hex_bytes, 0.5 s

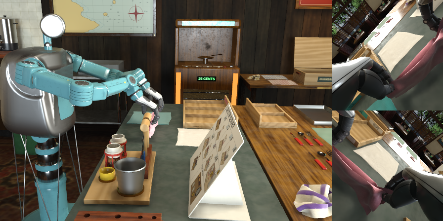R -81 497 1472, -2 100 -2, 100 2 -8, 1, tips 16 47 121, 21 62 124, 4 64 124. L -57 500 1664, 1 100 2, -98 0 17, 0, tips 16 -43 122, 21 -58 125, 4 -58 124. Base. Camera 601, 0 28 96, 100 -1 0

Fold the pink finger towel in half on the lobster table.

7F87F66B1800800800FFF8008008008008008008008008008017FC6AC800800800FFF800800800800800800800800800800800800
